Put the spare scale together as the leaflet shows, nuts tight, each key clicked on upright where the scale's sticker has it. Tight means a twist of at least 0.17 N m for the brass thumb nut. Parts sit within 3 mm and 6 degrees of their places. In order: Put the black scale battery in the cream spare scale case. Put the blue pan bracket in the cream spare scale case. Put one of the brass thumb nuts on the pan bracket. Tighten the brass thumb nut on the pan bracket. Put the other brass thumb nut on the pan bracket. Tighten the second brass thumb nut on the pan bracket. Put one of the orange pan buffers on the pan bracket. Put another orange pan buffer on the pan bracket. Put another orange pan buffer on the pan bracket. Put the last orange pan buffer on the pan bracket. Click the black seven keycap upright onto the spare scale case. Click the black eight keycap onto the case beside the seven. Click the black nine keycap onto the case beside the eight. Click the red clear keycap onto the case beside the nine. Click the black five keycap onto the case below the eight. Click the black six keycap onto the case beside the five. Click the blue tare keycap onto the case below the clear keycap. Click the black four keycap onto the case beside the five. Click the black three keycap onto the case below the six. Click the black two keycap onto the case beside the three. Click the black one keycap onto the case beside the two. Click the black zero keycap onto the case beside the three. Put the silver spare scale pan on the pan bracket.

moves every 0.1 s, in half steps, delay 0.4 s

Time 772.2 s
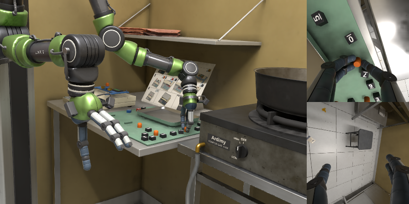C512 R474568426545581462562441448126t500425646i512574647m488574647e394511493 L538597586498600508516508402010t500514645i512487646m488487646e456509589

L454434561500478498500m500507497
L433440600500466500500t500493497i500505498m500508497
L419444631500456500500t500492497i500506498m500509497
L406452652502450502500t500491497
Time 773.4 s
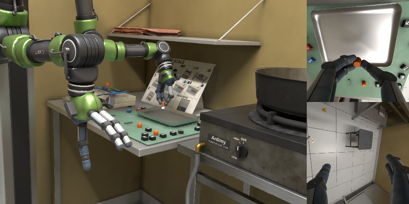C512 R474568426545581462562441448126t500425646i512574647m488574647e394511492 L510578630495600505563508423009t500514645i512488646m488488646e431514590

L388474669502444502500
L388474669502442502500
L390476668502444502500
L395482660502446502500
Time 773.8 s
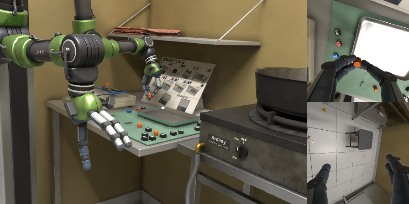C512 R474568426545581462562441448126t500425646i512574647m488574647e394511492 L496574651493600504581508441009t500514645i512488646m488488646e430514592

L403488649502450502500
L420500623502458500500
L440510591502470500500
L461518556502480500500
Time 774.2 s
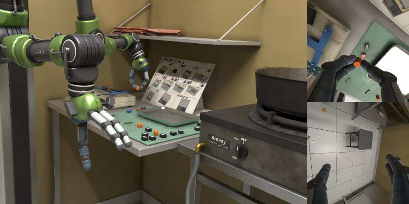C512 R474568426545581462562441448126t500425646i512574647m488574647e394511492 L479571677492600501594508468009t500514645i512488646m488488646e431513601

L478520530
L489518511
L496514503
L496508500
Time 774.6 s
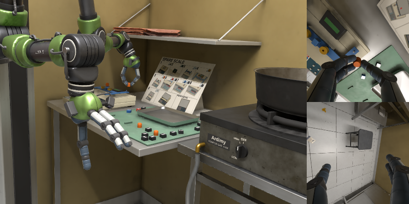C512 R474567426545581462562441448126t500425646i512574647m488574647e394511492 L467571695492600499599508489009t500514645i512488646m488488646e432510613

L498504498
hold
hold
hold
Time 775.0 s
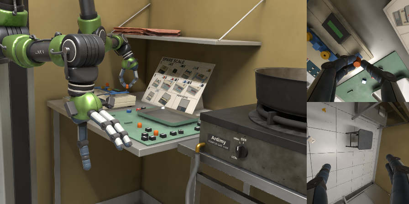C512 R474568426545581462562441448126t500425646i512574647m488574647e394511492 L465574698491600500599508492009t500514645i512488646m488488646e432509616

hold
hold
hold
L499498496
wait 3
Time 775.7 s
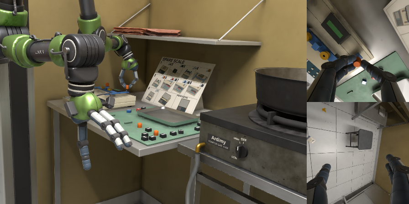C512 R474568426545581462562441448126t500425646i512574647m488574647e394511492 L465575697491600500599509492009t500514645i512488646m488488646e432509615

hold
L498502498
L496506498
L496510498
L496514500
L496514498
L498514500502500500500
L498514498
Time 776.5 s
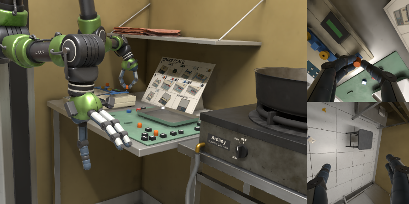C512 R474568426545581462562441448126t500425646i512574647m488574647e394511492 L465575697491600500599509492009t500514645i512488646m488488646e431510615

hold
hold
hold
L498500498
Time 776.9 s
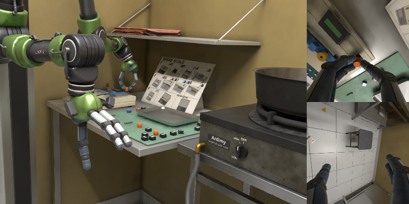C512 R474568426545581462562441448126t500425646i512574647m488574647e394511492 L465578697491600500599509492009t500514645i512488646m488488646e431510615

hold
hold
Lt500493497i500504498
Lt500497499i500502500m500504499
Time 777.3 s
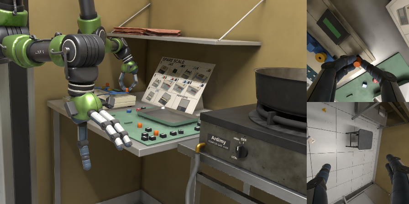C512 R474568426545581462562441448126t500425646i512574647m488574647e394511492 L465579697491600501599509492009t500514645i512488646m488488646e431510615

Lt500501500i500499500m500499500
Lt500502500i500498500m500498500
Lt500503500i500497500m500497500
Lt500504500i500496500m500496500
Lt500505500i500493500m500493500
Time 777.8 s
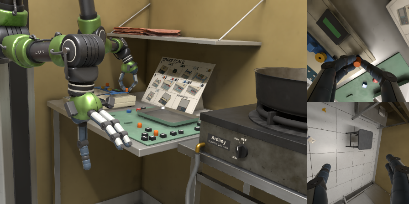C512 R474568426545581462562441448126t500425646i512574647m488574647e394511492 L465579697491600501599509492011t500515645i512487646m488488646e431510615

hold
hold
hold
Lt500502500i500498500m500498500
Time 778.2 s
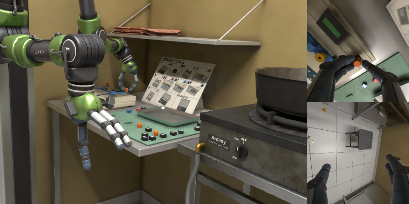C512 R474568426545581462562441448126t500425646i512574647m488574647e394511492 L465579697491600500599509492017t500518645i512484646m488484646e431510615

L499482496
L499462492500502500500
L503452472500508500500
L509456447500520500500
L518472405500534500500
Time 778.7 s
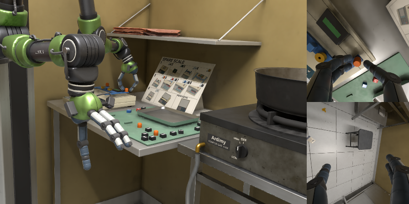C512 R474568426545581462562441448126t500425646i512574647m488574647e394511492 L465579697491600500599509492027t500522645i512478646m488478646e431510615

L526486370500546500500
L532498341500556500500
L530506326498562500500
L529512320498564500500
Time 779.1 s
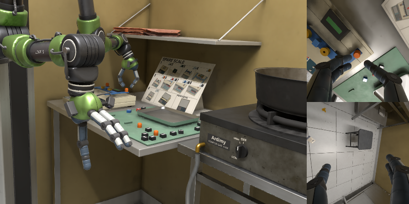C512 R474567426545581462562441448126t500425646i512574647m488574647e394511492 L466572691491600501598509484028t500523645i512478646m488478646e431511609

L529516320498566500500
L533518321498566500500
L538520321498566500500
L540522322498566500500
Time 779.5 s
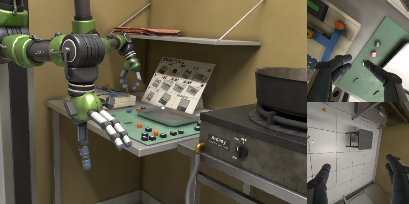C512 R474568426545581462562441448126t500425646i512574647m488574647e394511492 L471572670492600504591509459028t500523645i512478646m488478646e428514596

L541524320498566500500
L537528319498566500500
L534532321498564500500
L531536333498560498500
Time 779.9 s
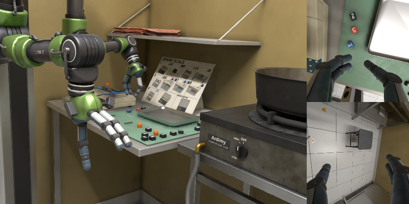C512 R474568426545581462562441448126t500425646i512574647m488574647e394511492 L477575642493600507571510430028t500523645i512478646m488478646e421515580

L529538350498554498500
L523536380496544498500
L517532411496532500500
L511528445496520500500
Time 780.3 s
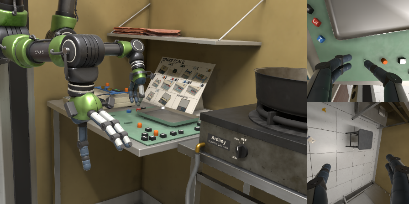C512 R474568426545581462562441448126t500425646i512574647m488574647e394511492 L484580611495599509539510409028t500523645i512478646m488478646e408513575

L506522467498512500500
L504518482
L501514492
L502510496
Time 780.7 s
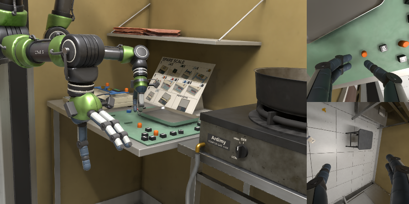C512 R474568426545581462562441448126t500425646i512574647m488574647e394511492 L487585596497600509521509403028t500523645i512478646m488478646e405512578

hold
L502504500
hold
hold
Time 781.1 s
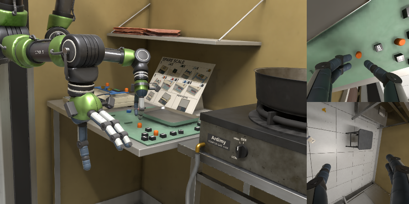C512 R474568426545581462562441448126t500425646i512574647m488574647e394511492 L488588593498600509517509402028t500523645i512478646m488478646e405513579

hold
hold
hold
hold
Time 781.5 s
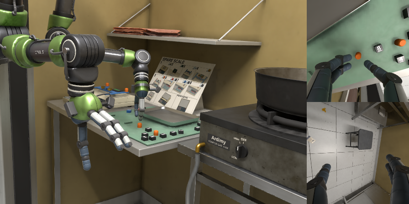C512 R474568426545581462562441448126t500425646i512574647m488574647e394511492 L488589593498600509517509402028t500523645i512478646m488478646e406513579

L498500502
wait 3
L498520502
L500538502
L500546502
L500540502
L500530502500502498500
L500520500
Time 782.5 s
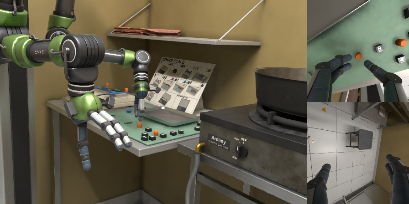C512 R474568426545581462562441448126t500425646i512574647m488574647e394511492 L488590593498600509517509402028t500523645i512478646m488478646e406513579

L500512500
L498508498t500497500i500503500m500504500
Lt500490500i500510500m500510500
Lt500498500i500502500m500502500
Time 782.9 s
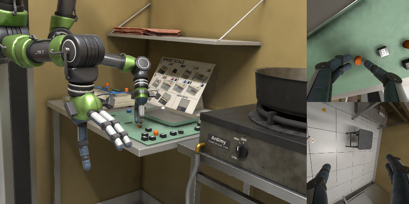C512 R474568426545581462562441448126t500425646i512574647m488574647e394511492 L488596594498600509517509402028t500523645i512478646m488478646e408513580

Lt500499500i500501500m500502500
Lt500496500i500504500m500504500
Lt500496500i500504500
Lt500496500i500504500
